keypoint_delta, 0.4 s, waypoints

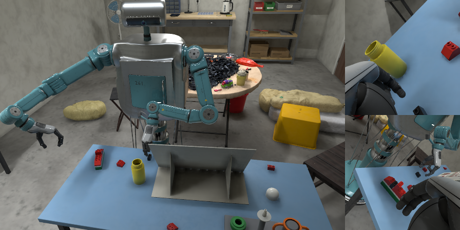R -599 695 909, 0 100 0, 95 0 30, 47, tips 15 16 124, 24 78 125, 7 78 125. L -150 799 974, 0 100 0, 21 0 98, 30, tips 15 -15 124, 15 -78 125, 6 -44 74. Base. Camera 859, -2 52 86, 100 3 0

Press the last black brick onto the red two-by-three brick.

R500500500505500501496500498t500500500m500500500 L500543502499500503501499493t500500500i500500500m500500500 B500500500
